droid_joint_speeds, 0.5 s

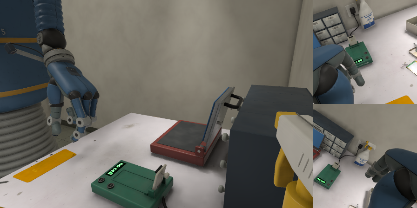R joints 160 2 -1 119 3 -3 -5, 653 -283 400, 0 0 -100, 100 0 0, 154, tips 26 -17 196, 37 167 199, 7 168 200, -22 168 194. L joints 120 -24 19 99 28 22 4, 649 -109 86, -4 -26 -97, -100 0 4, 33, tips 28 -34 187, 28 -117 188, 11 -69 120, -18 -65 106. Torso joints 323. Camera 1143 -416 328, -49 82 -29, 87 50 -3

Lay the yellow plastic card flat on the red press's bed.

[0.00, 0.00, 0.00, 0.00, 0.00, 0.00, 0.00, 0.00, 0.000, 0.000, 0.000, 0.000, 0.000, 0.000, 0.000, 0.000, 0.000, 0.000, 0.000, 0.000, -0.23, 0.06, 0.20, -0.06, 0.30, 0.26, -0.43, 0.77, 0.000, 0.000, 0.000, 0.000, 0.000, 0.000, 0.000, 0.000, 0.000, 0.000, 0.000, 0.000, 0.000]
